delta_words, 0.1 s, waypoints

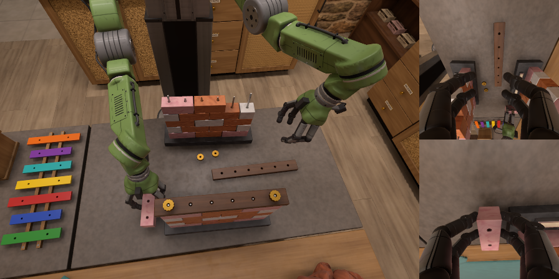R -178 725 166, 1 96 -27, 100 1 6, 33, tips 19 -24 146, 18 25 146, -18 25 146, -18 -24 146. L 248 563 343, -27 96 -2, 5 0 -100, 48, tips 18 33 147, 18 -32 146, -18 -33 147, -18 32 147. Base. Camera 782, 2 88 48, 100 -2 0

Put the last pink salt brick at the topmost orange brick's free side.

R up 32 cw 1 tipright 1 close 14t500528488i500461480m500461481r500538481 L away 1 tipaway 0 open 1i500501500m500500500r500500500 B500500500
